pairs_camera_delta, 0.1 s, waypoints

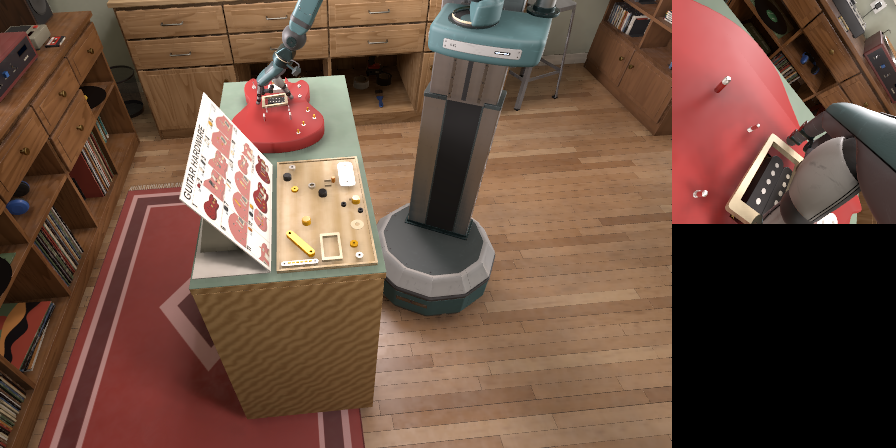R -215 -434 1541, 12 56 82, -99 14 5, 71, tips 15 -12 123, 15 104 124, 6 44 74. Base. Camera 1728, -2 -69 -72

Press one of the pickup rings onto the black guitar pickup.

position x=+0 y=+0 z=+0 rotation rx=+0.1 ry=+0.0 rz=+0.0 grip=-4 thumb thumb_x=+0 thumb_y=+6 thumb_z=+1 index index_x=+0 index_y=-4 index_z=+1 middle middle_x=+0 middle_y=+0 middle_z=+0 | base forward=+0 left=+0 turn_left=+0.0
